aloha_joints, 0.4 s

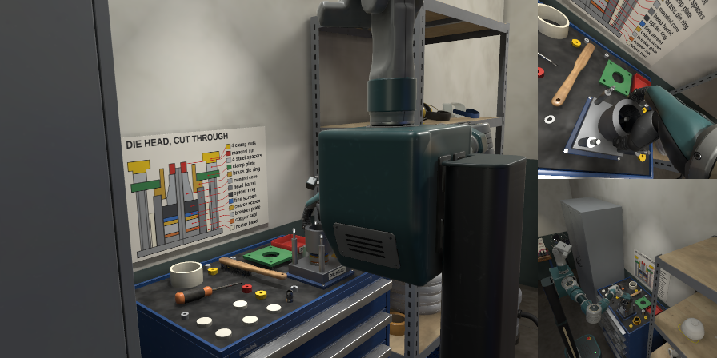R joints 102 86 -113 126 49 -61 64, 461 -331 134, -1 -2 -100, 98 -21 0, 70, tips 15 5 125, 25 90 126, 6 91 125, -10 43 56, -22 42 51. Torso joints 849. Base. Camera -296 634 496, 69 -70 -16, -72 -70 -4
[1.772, 1.501, -1.979, 2.203, 0.861, -1.073, 1.118, 0.73, 0.015, 0.005, 0.125, 0.025, 0.090, 0.126, 0.006, 0.091, 0.125, -0.010, 0.043, 0.056, -0.022, 0.042, 0.051, 0.849, 0.000, 0.000, 0.000]

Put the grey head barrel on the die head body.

[1.697, 1.479, -2.011, 2.182, 0.764, -1.010, 1.190, 0.54, 0.017, 0.050, 0.115, 0.021, 0.065, 0.123, 0.007, 0.066, 0.121, -0.010, 0.043, 0.056, -0.022, 0.042, 0.050, 0.849, 0.000, 0.000, 0.000]
